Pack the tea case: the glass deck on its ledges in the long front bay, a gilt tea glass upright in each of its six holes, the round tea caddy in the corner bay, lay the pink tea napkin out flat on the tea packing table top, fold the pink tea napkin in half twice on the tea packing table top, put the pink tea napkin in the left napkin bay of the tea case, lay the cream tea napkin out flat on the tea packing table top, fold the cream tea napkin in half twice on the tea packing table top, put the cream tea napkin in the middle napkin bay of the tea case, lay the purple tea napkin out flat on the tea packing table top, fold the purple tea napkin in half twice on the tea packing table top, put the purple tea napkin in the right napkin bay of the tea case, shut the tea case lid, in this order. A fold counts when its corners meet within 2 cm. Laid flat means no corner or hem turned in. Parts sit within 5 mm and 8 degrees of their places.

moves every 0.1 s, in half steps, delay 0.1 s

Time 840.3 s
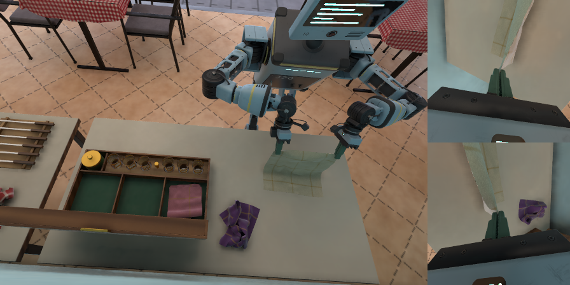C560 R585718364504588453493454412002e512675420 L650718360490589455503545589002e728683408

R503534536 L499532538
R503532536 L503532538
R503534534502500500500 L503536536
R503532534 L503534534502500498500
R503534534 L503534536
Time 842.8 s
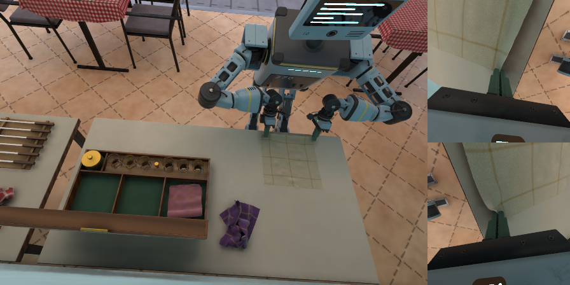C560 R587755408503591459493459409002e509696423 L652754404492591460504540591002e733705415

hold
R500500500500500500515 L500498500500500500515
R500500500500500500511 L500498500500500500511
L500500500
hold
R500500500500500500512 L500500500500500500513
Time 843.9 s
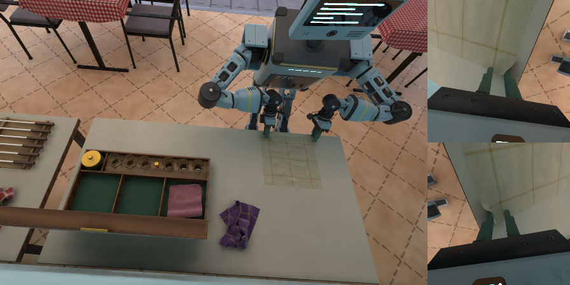C560 R587755408503591459493459409032e509696423 L652754404492591460504540591033e733705414

hold
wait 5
R500496500 L500496500
R500488500 L500490500
R500476500 L500478498
R500462500e501472494 L500470498e497476492
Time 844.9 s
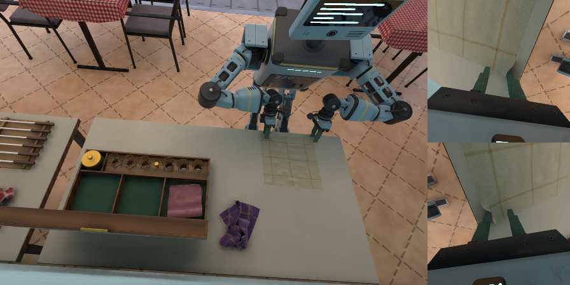C560 R587754408503591459493459409038e509695423 L652753404492591460504540591038e733704414

R500466500e502474496 L500478498
R500482500e502486498
hold
hold
hold
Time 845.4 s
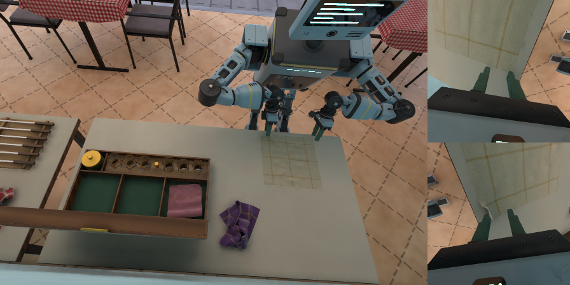C560 R587747408503591459493459409038e509691422 L652749404492591460504540591038e733701413

R500502498502500500500
R500504498506500501500
R498508496512500503500
R497510494518500502500
R497514492522500502500
R497516492524500502500
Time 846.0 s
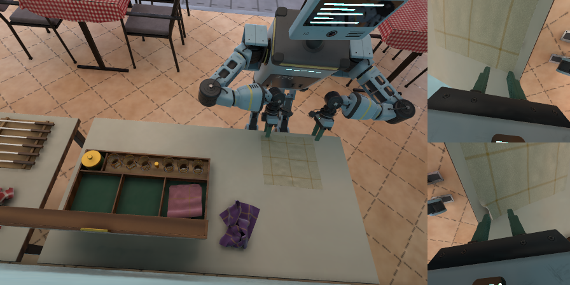C560 R587749407502595469494469405038e509691422 L652749404492591460504540591038e733701413

R497516492524500502500
R497512492520500502500
R498510496514500503500
R500506498508500501500
R500504498
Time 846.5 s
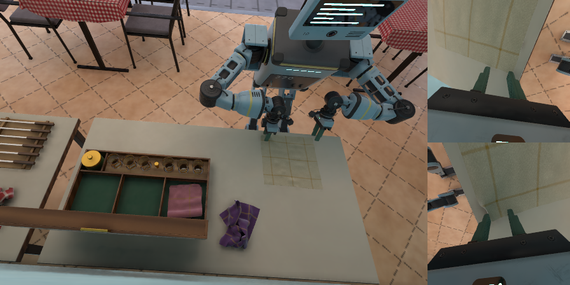C560 R586753405499599487494487401038e511691421 L652749404492591460504540591038e733701413

R500504500502500500500
R498506500
R498508500
R500508500
R500508500
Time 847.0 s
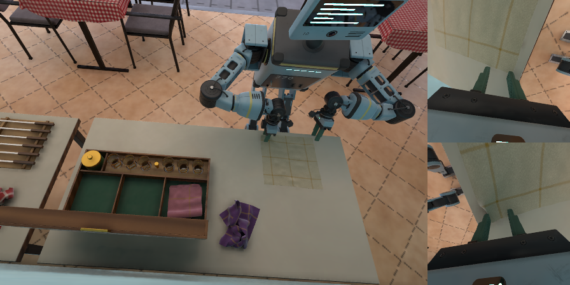C560 R586754405499599488494488401038e511692421 L652749404492591460504540591038e733701413

R500508498
R498508496
R497508494
R499506494
R502506496
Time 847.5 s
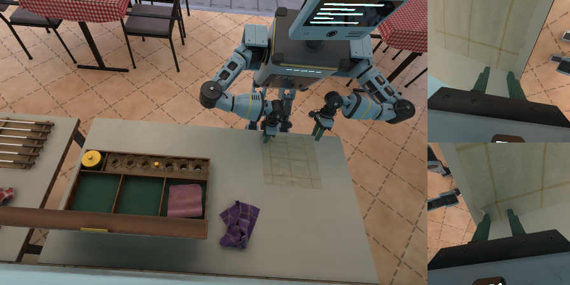C560 R586756404499599488494488401038e511693421 L652749404492591460504540591038e733701413

R502506498
R500504500
R500504500
hold
hold
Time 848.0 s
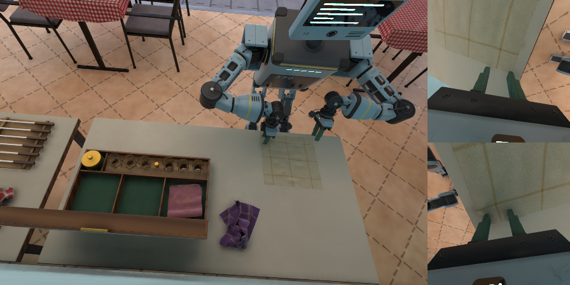C560 R586758404499599488494488401038e511694421 L652749404492591460504540591038e733701413

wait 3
R500502500
R500504498
R500504500
hold
R500504502
R500504504
hold
R498504504
hold
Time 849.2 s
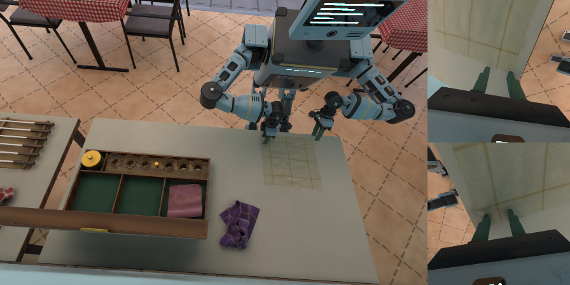C560 R586758404499599488494488401038e511694421 L652749404492591460504540591038e733701413

hold
R500504502
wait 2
R500498502 L498498498502498500500
R500490502 L496496496506494499504
R502474498 L493494493510488499500
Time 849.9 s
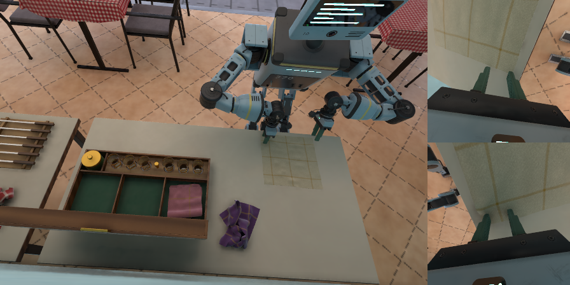C560 R586757405499599488494488401038e511694421 L651749403492592462502538592040e732701413

R503462494500498500500 L491492491512484501500
R505460484500488502500 L491488489516480501500
R506464471498478504500 L489488489518478500500
R507472461498470504500 L485488491518476500500
R508476457498468504500 L483488493516476501500
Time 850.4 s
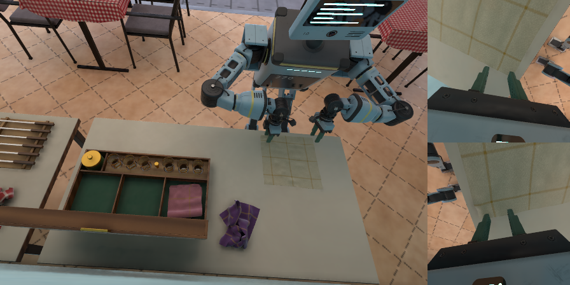C560 R587747399499599487509487401038e513688419 L648746401498597475483524596042e726700409

R508474457498470504500 L482490498512474503503
R510472455498470504505 L480494502506470503500
R510474455498468504500e517476489 L478494504502470504496
R510476455498468504500 L478494504502470504497
R510478457498470504497 L478494502504470504500e475486486
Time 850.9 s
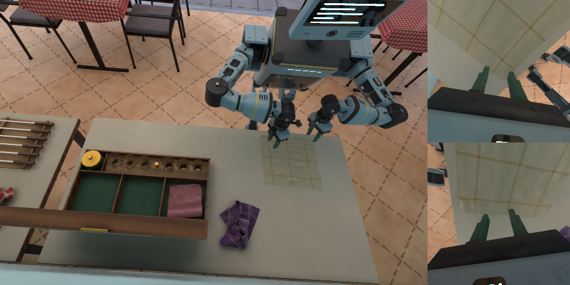C560 R590741388499599486536487408043e516684417 L643744401500598481460517590041e720700406

R512480457498470504500 L476494502504470504500e477474484
R516486456498468504500 L476494504502470504500e475480486
R520492456500468504500 L478494504502470504500
R523496458500470504500 L478494504504470504500e475490490
R525498460498470504500 L476492504504470504500e477478490
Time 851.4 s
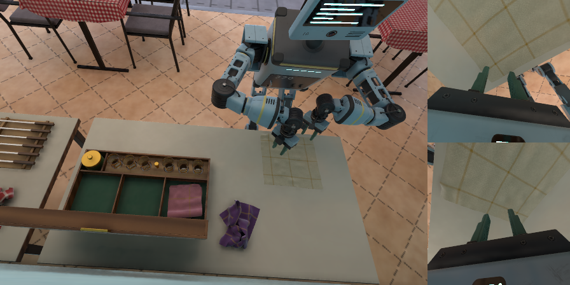C560 R595737374500599486564489424040e525681412 L637742402502599486433512573042e712696402

R525500460498468504500 L476494506502470504500e477486492
R525500460500468504506 L476494506502470504505e477494492
R523500460500470504500 L476494504504470504500e477504494
R523498460498470504500 L476492502504472506497e478504496
R523498460498468504497 L476494502503470506500
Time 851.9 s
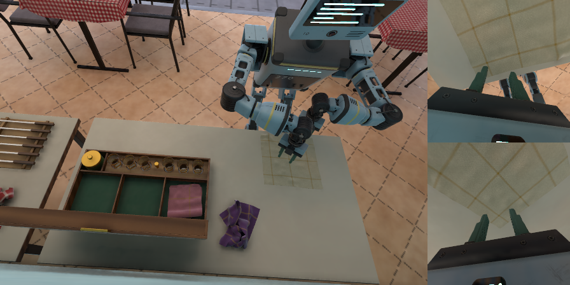C560 R602736363500599485584492447046e535680408 L630740403502599489414507551045e705694400

R523502460500468504500 L478496504502470504500
R523500460500470504500 L478494504504470504500
R525500460498470504500 L478494502504470504500e482490496
R525500460498468504500 L478494502502470504500e482488496
R525500462500468504500 L476494504502470504504e480494496
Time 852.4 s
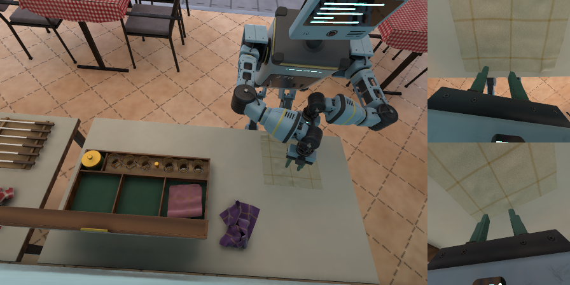C560 R608737352500599486596496474043e547681405 L624738403501600493403503524044e700694399

R523500464500472504500 L478496504504474504500
R519500466498476502505 L482496502502478504500
R512500477498484502500 L488498501502484502497
R507500487498490502497 L492498501500490502500
hold
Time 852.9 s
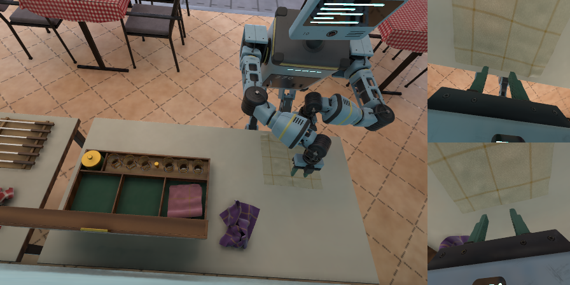C560 R613737345500599486600499493045e556681404 L620738404500600495400500506045e696694398

hold
hold
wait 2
R500504500 L498504500
R502510498502500500500 L496510502
R502522498 L494520503
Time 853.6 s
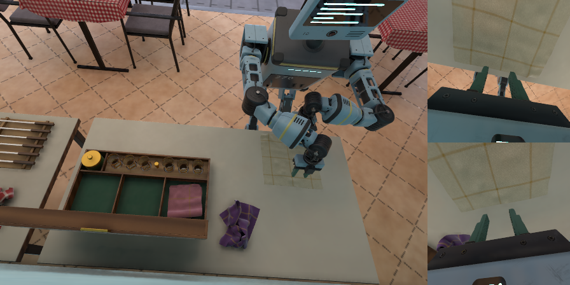C560 R613737344500599485600499494045e557682404 L620738404499600495400500506045e696695398

R502532500502500500500 L492530503
R500540498502500500500 L490536505
R500544498502500500500 L488538505
R502546498504500500500 L490540503
R504544498e514518501 L492542503
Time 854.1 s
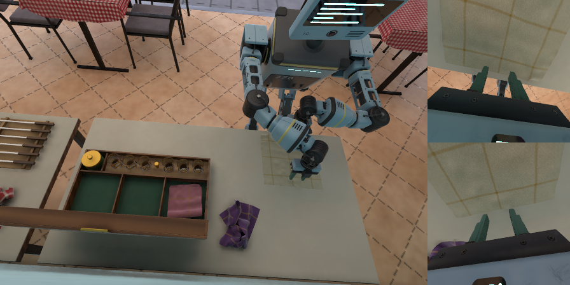C560 R613747344500599488600499494045e559688404 L617747405499600495400500506045e693700399

R504540500e508514501 L494540503
R502532500 L498534502
R500524500 L498524500
R502514498 L500514500
hold
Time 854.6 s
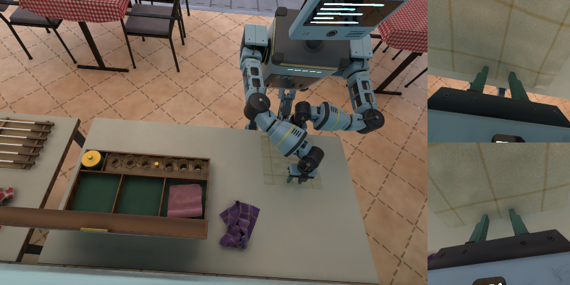C560 R614756344500599489600499494045e561692405 L616756405499600495400500506045e693704400

R500502500
hold
hold
hold
R500506500 L500506500
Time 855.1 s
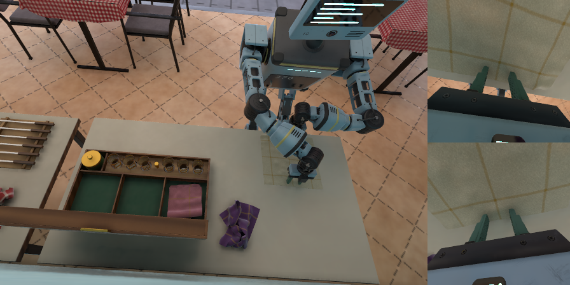C560 R614757344500599489600499494045e561692405 L616756405499600495400500506045e693705400

R500510500 L500512500
R500514500 L500514500
R500514500 L500512500
R500512500 L500510500
hold
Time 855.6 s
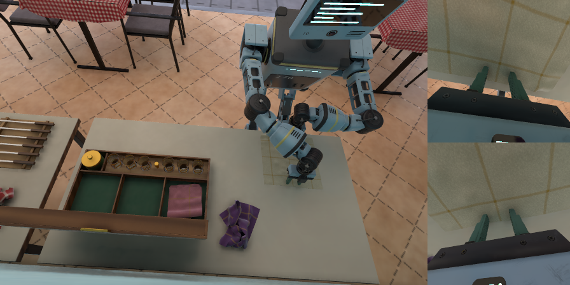C560 R614758343500599488600499494045e561693405 L616758405499600494400500506045e693706400

R500510500 L500508498
R500508500 L500506500
hold
R500506500502500500491 L500504498500500500492
hold
R500506500500500500500
R500506500500500500503 L500504500
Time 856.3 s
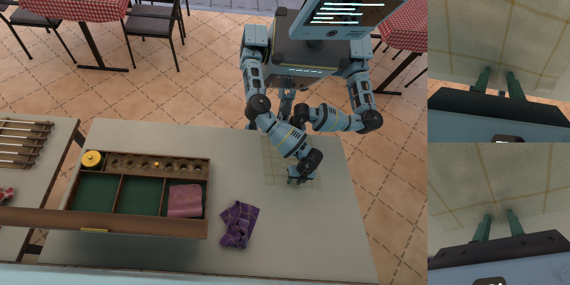C560 R614758343500599489600499494036e562693405 L616758405500600495400500506037e693706400

R500506500500500500497 L500504500500500500495
hold
R498506500
L500506500
R498506500500500500492 L500506500500500500494
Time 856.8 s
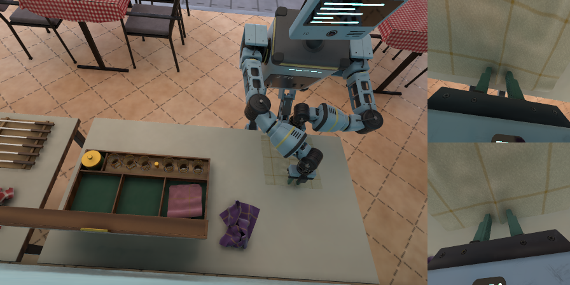C560 R614758343500599489600499494033e562693405 L616758405500600495400500506032e693706400

hold
R498508500500500500503 L500504498
hold
R498506500502500500491 L500504500500500500494
hold
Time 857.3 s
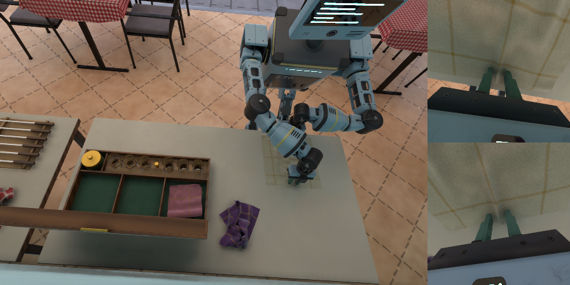C560 R614758343501599489600499494028e561693405 L616758405500600495400500506020e693706400

R500506500500500500490 L500506500
R500506500500500500503
hold
L500504500
R500508500500502500492 L500504500502500500495
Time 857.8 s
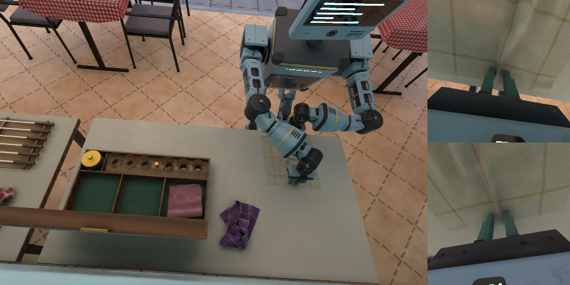C560 R614758343501599489600499494022e562693405 L616758405500600495400500506020e693706400

hold
R500506500
L500506498
R498506500500500500495 L500506498500498500494
hold
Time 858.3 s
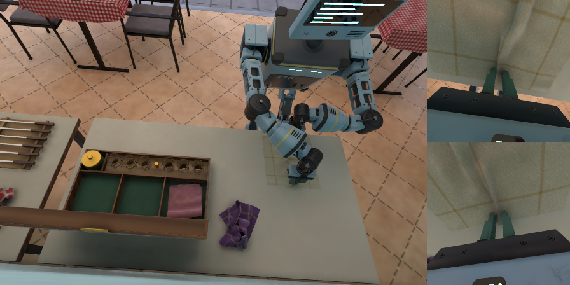C560 R614758343500599489600499493009e562693405 L616758405500600495400500505010e693706400

R500506500502500500497 L500504500500500500497
hold
R498508500500500500495 L500506500500500500495
hold
R498506500 L500504500
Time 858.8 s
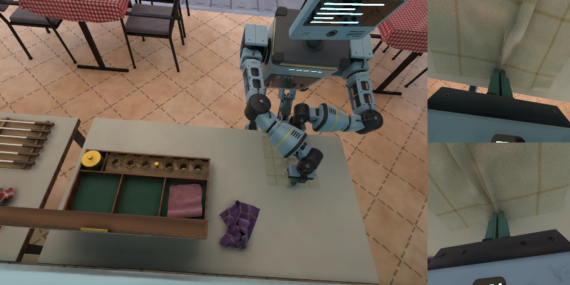C560 R614758343501599489600499494002e562693405 L616758405500600495400500505002e693706400

hold
hold
L500506500
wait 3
Re498514502
Re498524504
hold
R498504500e500516502 L500502500
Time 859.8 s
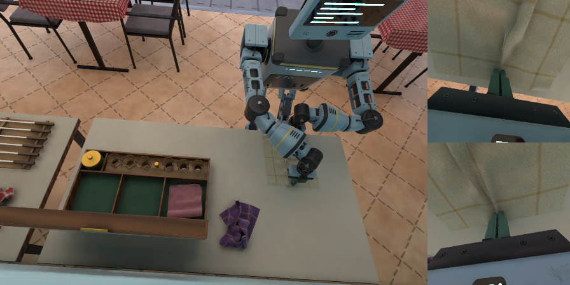C560 R614758343501599489600499494002e561695405 L616758405500600495400500505002e693706400

R500498500e500514502 L500496500
R500488502502500500500 L502486500
R502474502 L504472500
R502464500502500500500 L506464499498500500500
R504460500 L506460501
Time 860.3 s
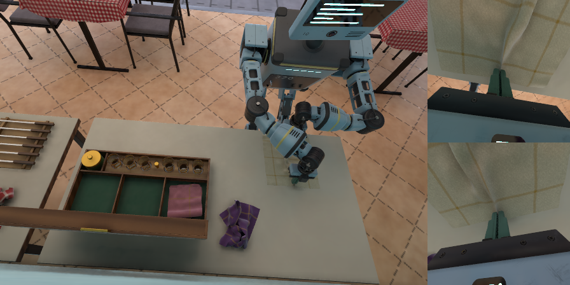C560 R614753344501600490600499494002e562695405 L617753405499600494400500505002e694703400

R506460497502498500500 L508462501
R508460497 L510462499
R512464499502500500500 L514466499
R516464501 L518466498
R520466500 L522466500
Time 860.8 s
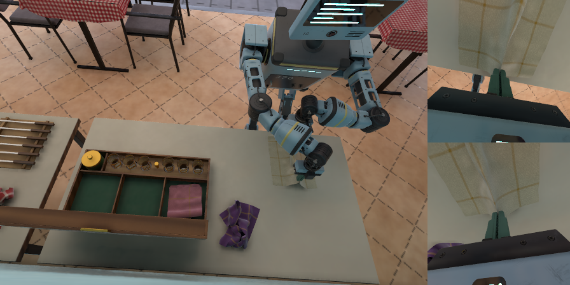C560 R617743343501600492600499494002e565690404 L620742405499600494400500505002e696698399

R520466498 L522466500e520474498
R522466498 L522464498e522460498
R520466498 L522464498e524452498
R522464498502500500500 L522466496e524460500
R522466496 L524464498e522472502
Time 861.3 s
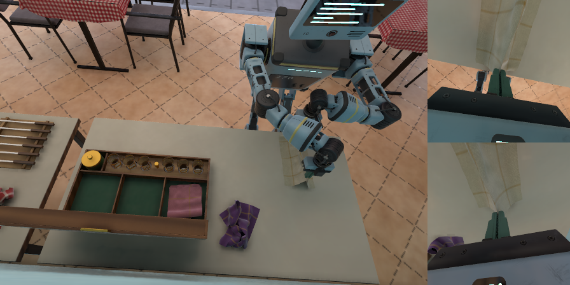C560 R623733343501600492600499494002e572684405 L626733405499600494400500505002e702689399

R522466498 L526464498
R522468500 L524468498
R520470498 L520470498
R518474498 L520474498e516474505
R512482499 L514482499e516466505
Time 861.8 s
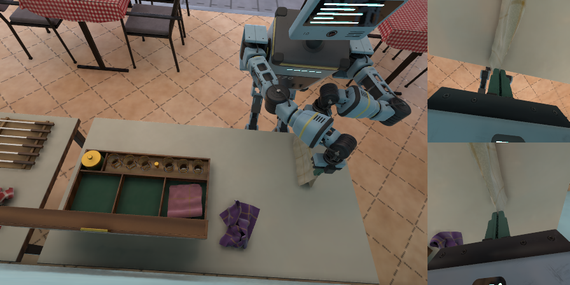C560 R629725343501600493600499494002e581679407 L633724405499600494400500505002e708683400

R506488499 L508488499e514468505
R502494500
hold
hold
hold
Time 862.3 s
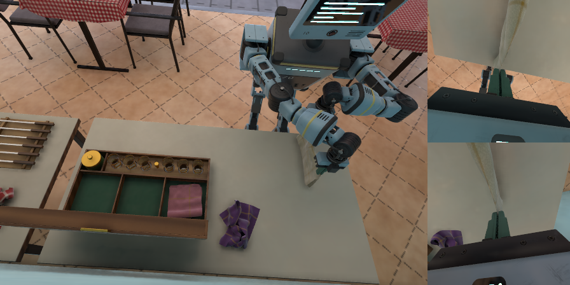C560 R630723343501600493600499494002e583677407 L634723404499600494400500505002e710679400

R500500500
hold
hold
hold
hold
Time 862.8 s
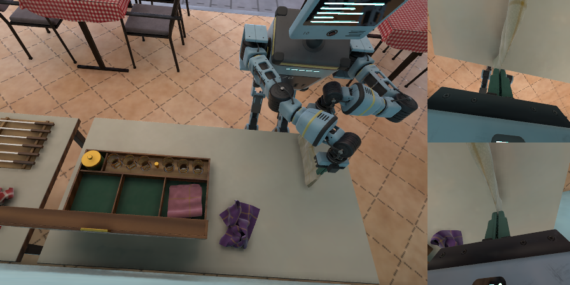C560 R630723343501600493600499494002e583677407 L634723404499600494400500505002e710679400

hold
hold
R498504500 L498502500
R494508501502500498500 L494506501500500498500
R486512499502500496500 L488512501500500496500
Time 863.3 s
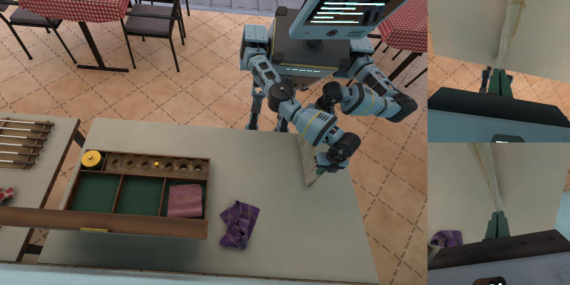C560 R629724343501600493600499494002e583678407 L633723404500600494400500505002e710679400

R480516500499500494500 L482518502499500494500
R476522502499500492500 L476522502499500492500
R474526502499500492500 L474524502499500492500
R474524500499500492500 L474526504499500494500
R474524500499500494500 L474526502499500494500
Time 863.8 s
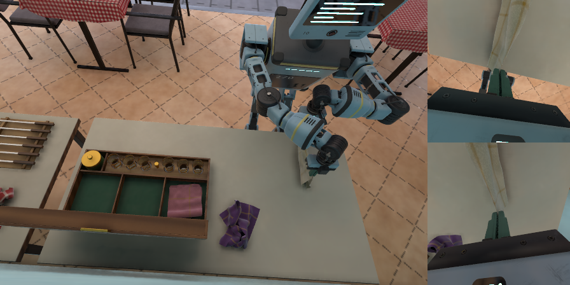C560 R623730343508599493599492494002e568684405 L627729405506600494400507505002e700681398

R474524500499500494500 L474526502
R474526500 L472524500500500496500
R474526500502500496500 L474524500499500494500
R476526502499500494500e460514501 L474526502
R474526504499500494500 L474526502500500496500
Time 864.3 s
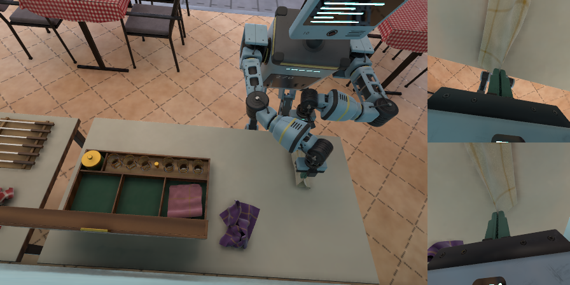C560 R616736343512599493599488494002e561688404 L621735405511599494401511505002e691683397

R474524504499500494500 L472526502500500496500
R476524502 L472524502498500496500
R476526500500500496500 L474526502500500496500
R474526500499500494500 L474526502499500494500
R472526500499500494500 L474524502
